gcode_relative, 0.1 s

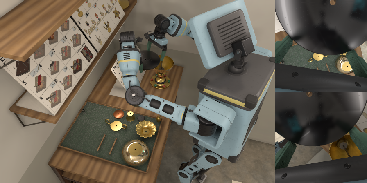R 486 -54 408, 4 18 -98, 97 -22 0, 110. L 521 101 406, -4 -19 -98, -97 22 0, 110. Base. Camera -114 871 1274, 42 -53 -74, -79 -62 -1

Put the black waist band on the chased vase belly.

T1 G91 G1 X0.0 Y0.0 Z0.0 A0.0 B0.0 C0.0 S109.6
T2 G91 G1 X0.0 Y0.0 Z0.0 A0.0 B0.0 C0.0 S109.4
M100 (base) 0.6 -0.8 -0.5
